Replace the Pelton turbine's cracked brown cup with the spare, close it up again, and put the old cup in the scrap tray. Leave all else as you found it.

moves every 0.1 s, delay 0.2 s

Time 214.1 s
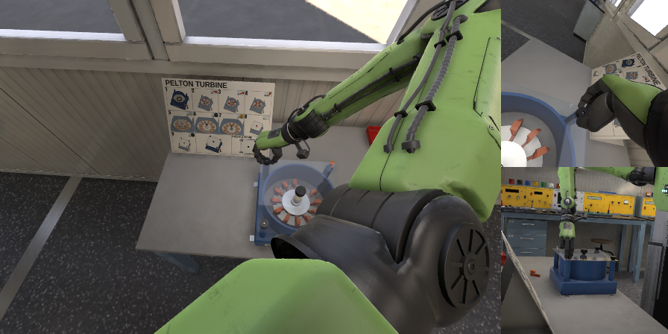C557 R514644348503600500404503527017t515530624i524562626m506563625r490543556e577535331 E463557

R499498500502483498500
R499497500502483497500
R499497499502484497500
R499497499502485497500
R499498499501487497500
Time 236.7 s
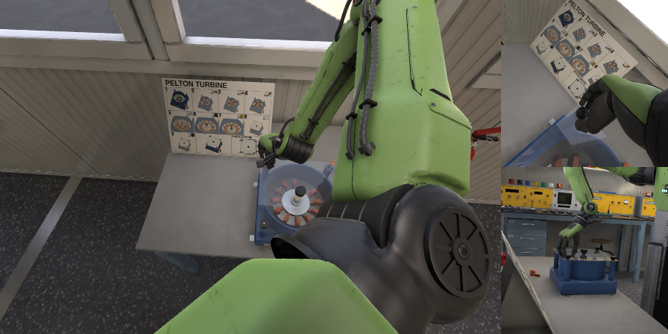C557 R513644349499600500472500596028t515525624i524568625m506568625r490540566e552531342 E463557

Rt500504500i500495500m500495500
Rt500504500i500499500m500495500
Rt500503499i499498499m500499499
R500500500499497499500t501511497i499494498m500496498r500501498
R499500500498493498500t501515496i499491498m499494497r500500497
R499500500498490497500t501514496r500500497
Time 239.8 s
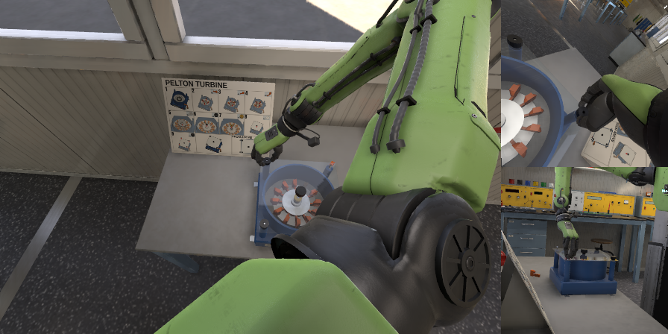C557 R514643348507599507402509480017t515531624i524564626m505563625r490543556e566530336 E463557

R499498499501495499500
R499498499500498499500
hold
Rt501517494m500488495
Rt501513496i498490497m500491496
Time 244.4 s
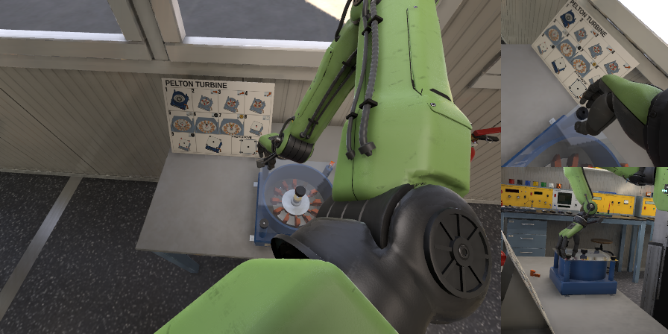C557 R513644349499600500472500596038t515521624i524574626m506574625r490540566e551531342 E463557

Rt500503500i500494499m500496500
Rt500504500
Ri500494499m500496500
Rt500503500i500496500m500496500
Rt500503500i500497500m500496500
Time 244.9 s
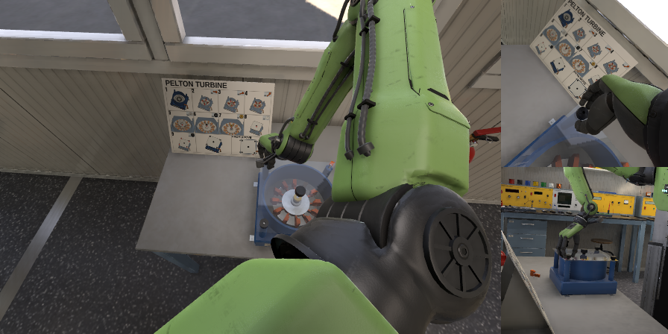C557 R513644349499600500472500596030t515524624i524568625m506570625r490540566e551531342 E463557

Rt500503500i500497500m500496500
Rt500503500i500496500m500496500
Rt500503500m500496500
Rt500504500i500496500m500496500
Rt500502500i499499500m500499500
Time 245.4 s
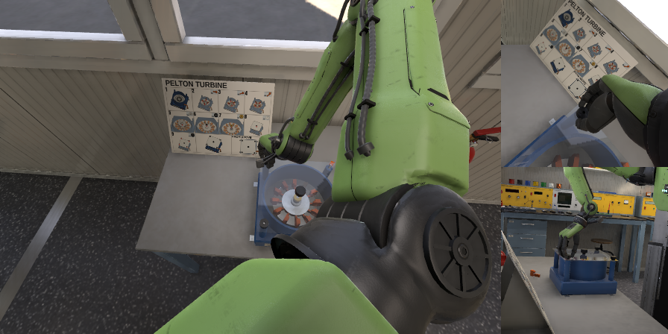C557 R513644349499600500472500596021t515528624i524563625m506564625r490540566e551531342 E463557

Rt501510497i499496499m500496498r500500498
Rt501518494i498492497m500492496r500500497
Rt502520494i498491497m499490496
R500500500499496499500t501520494i498490497m499489496r500500497
R500500500498492498500r500500497
R500499501498490498500m500490496
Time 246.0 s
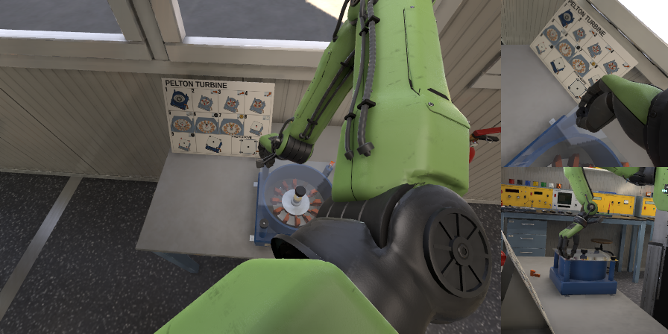C557 R513644349500600499470501595018t516530624i523562625m506563625r490540562e552530342 E463557

R500499501497488498500r500500497
R500500501497487498500
R500500500497486499500
R500500500497485500500t500520493m500491496r500501498
R500500500498483501500
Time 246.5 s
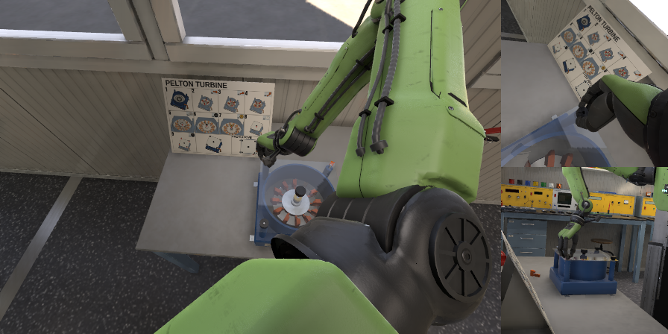C557 R513644349504600495450507586018t516530624i523562625m506562625r490540558e562530339 E463557

R500499500498483502500
R501500500499482502500r500501499
R501500499500482502500
R500500499502481503500t499519493i499489496r500501499
R500500499502481502500
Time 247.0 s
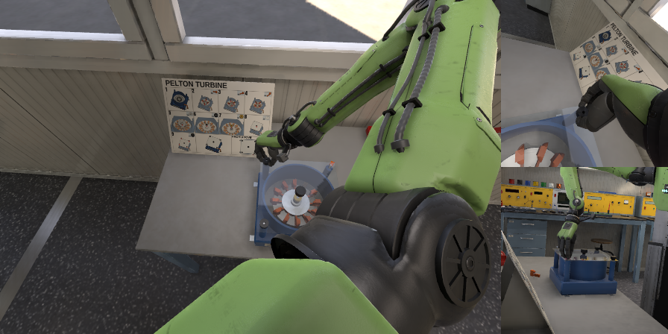C557 R513644349503600494426507566018t516530624i523563625m506562625r490542556e575534333 E463557

R501500500502481501500
R500499500502481500500
R500499500502481499500
R500499500502480499500
R500499499502481499500
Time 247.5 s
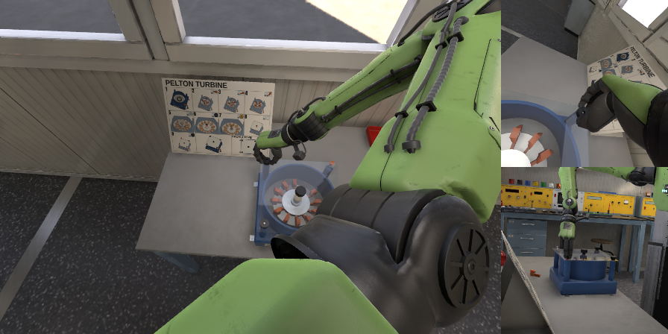C557 R513644348503600498407503537017t515531624i524562625m506563625r490542556e578536331 E463557

R500498499502482499500
R500498499502482498500
R499497499502482497500
R499497499502483497500
R499497499502484498500
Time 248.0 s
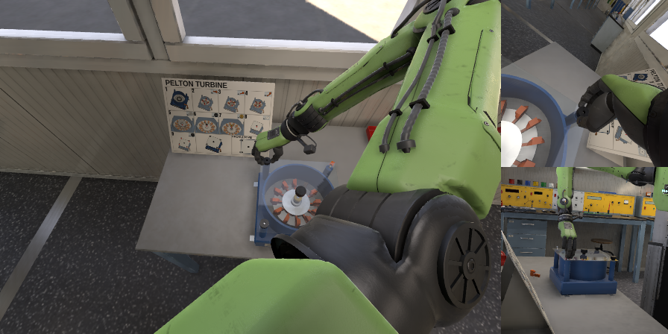C557 R514643348505600503400505504017t515531624i524563625m506564625r490542556e573533333 E463557

R499497499501485498500
R499497499501487497500
R498498499501488497500
R499498499501489498500t501517495m500488495r500501500
R499498499501490498500
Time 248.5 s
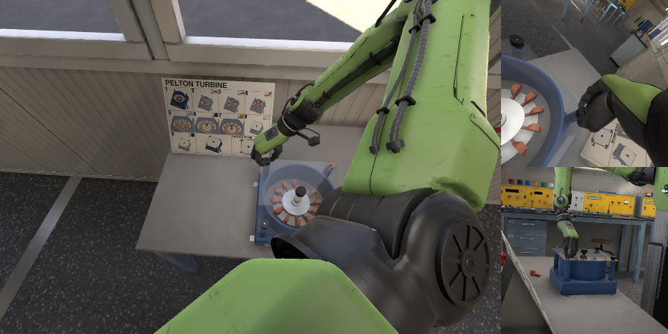C557 R514643348507599507403509478017t514531623i524563625m506564626r490542556e566530336 E463557

hold
hold
hold
Rt501509498i499494499m500494498
Rt500499500i500499500m500499500
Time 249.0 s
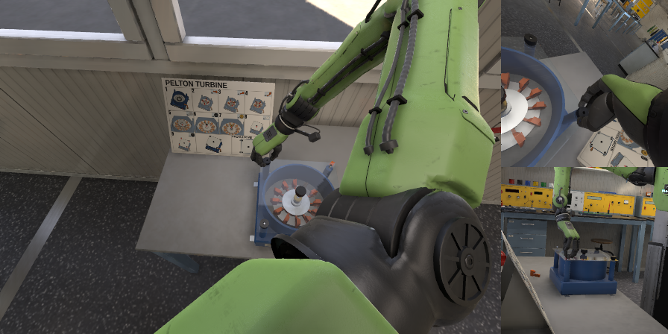C557 R514643348508599509405510469018t514531624i524563625m506564626r490543556e563529337 E463557

Rt500498500i500501500m500501500
Rt500498500i500503500m500503500
Rt500497499i500504499m500503499
Rt501493500i500508500m500507499r500499502
Rt501492500m500507499r500498506
Ri499505500m500505500r500497507
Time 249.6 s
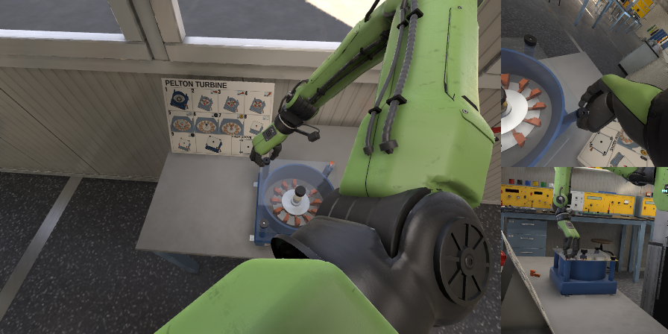C557 R514643348508599509405511469025t514527624i525567625m506568626r490543556e563528338 E463557

Ri499502500r500498506
Rr500499504
R500500500500502500500r500500503
R500500500500505501500
R500499500499509502500
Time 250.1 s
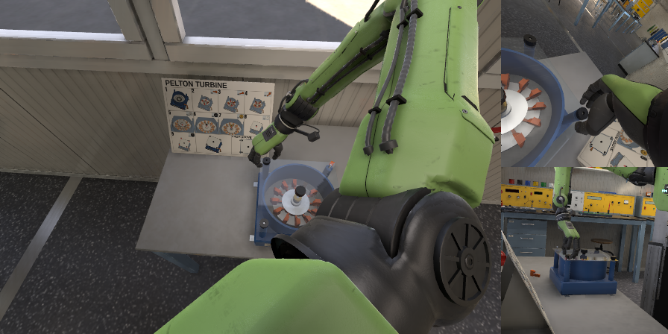C557 R514643348508599509405511470039t514520624i524573625m506574625r490540564e563528338 E463557

R500499500499511502500
R500500500499512502500
R500501501499514502500
R500501501499515502500
R500501500499516502500
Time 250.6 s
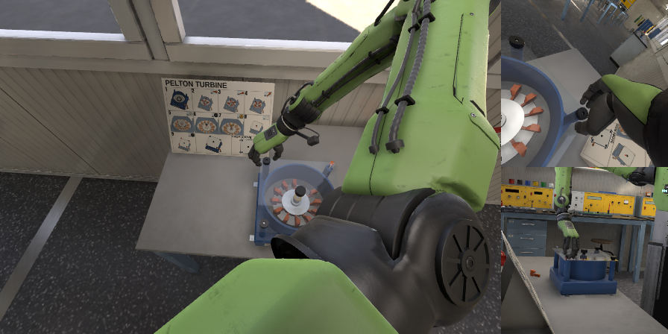C557 R514643348507600506401507487039t514520624i524573625m506574625r490540566e569531335 E463557

R500501500498516502500
R500501500498517502500
R500501501498518502500
R500501501498519502500
R500501500498519501500
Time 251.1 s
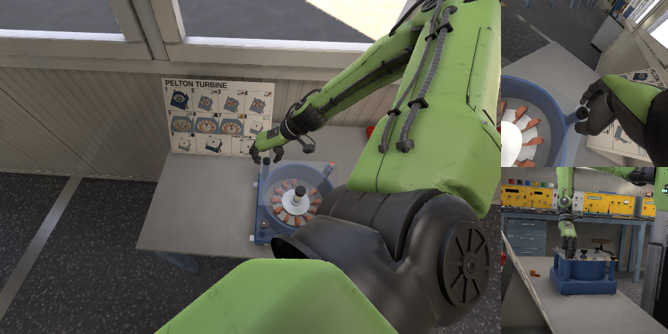C557 R513643348505600502401504514039t514520624i524573625m506574625r490540566e575534333 E463557

R500501500498519501500
R500500500498519500500
R499500501498519500500
R500500501498519499500
R500500500498519498500
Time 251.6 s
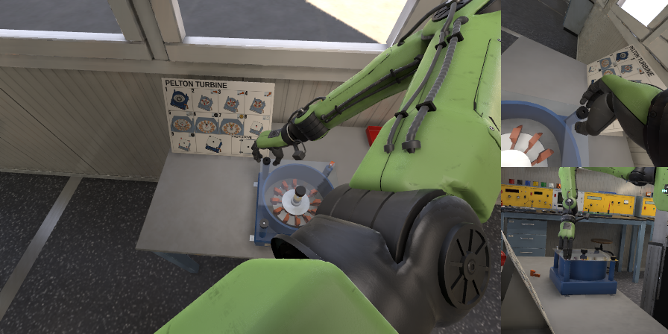C557 R513644349502600496414504550039t514520624i524573625m506574625r490540566e578536331 E463557

R499500500499518497500
R499500499500518497500
R499500499501517498500
R500500500502517499500
R500500500502516499500
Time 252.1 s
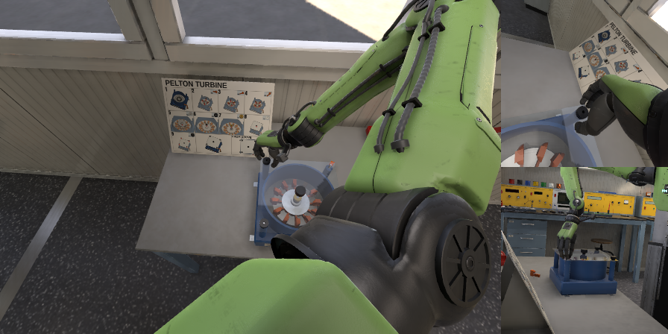C557 R513644349504600493436508576039t514520624i524573625m506574625r490540566e569532336 E463557

R499500499503515500500
R499500499503514500500
R500500499503513501500
R500500499503512502500
R500500499502510502500
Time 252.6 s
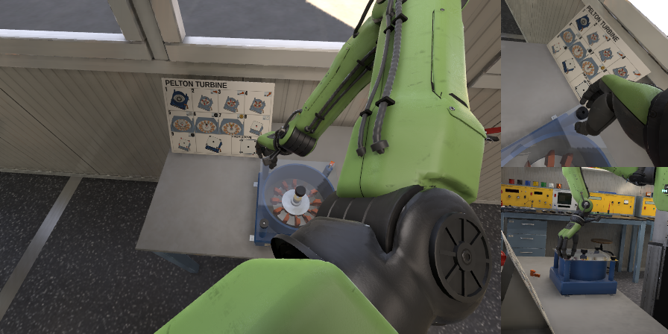C557 R513644349503600497460504591039t514520624i524573625m506574625r490540566e556530340 E463557

R500501499502507502500
hold
R500500500500501500500
hold
Rt501505500i500495500m500495500
